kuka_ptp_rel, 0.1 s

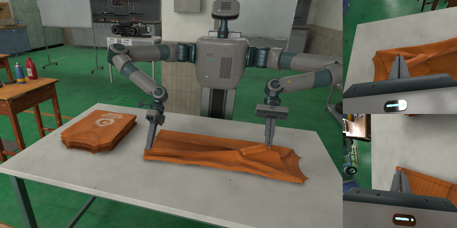R joints 97 43 -120 115 -140 60 3, 691 -233 41, 62 -1 -79, -79 0 -62, 4. L joints 97 58 -111 134 39 -71 89, 599 279 104, 65 0 -76, 0 -100 0, 3. Torso joints 656. Base. Camera 1552 116 627, -88 -25 -41, -28 96 1

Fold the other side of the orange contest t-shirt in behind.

R: PTP_REL {A1 0.30, A2 0.11, A3 0.07, A4 -0.38, A5 1.12, A6 -0.69, A7 -0.69}
R: GRIP(1.1)
L: PTP_REL {A1 1.38, A2 -0.78, A3 -0.36, A4 -1.43, A5 0.56, A6 0.44, A7 -0.59}
L: GRIP(1.2)
